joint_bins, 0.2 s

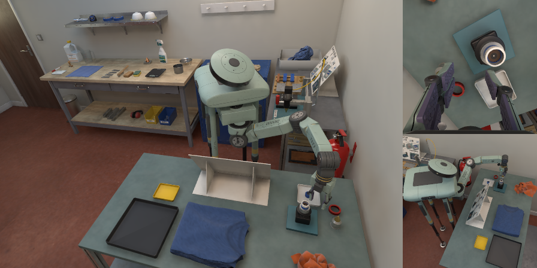R joints -65 115 87 78 66 97 -141, 750 215 1006, 1 1 -100, -82 -58 -1, 50. Torso joints 616. Base. Camera 1417 -319 1977, -80 6 -59, 15 98 -11

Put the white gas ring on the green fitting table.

124 129 122 147 125 126 111 105 128 128 128 128
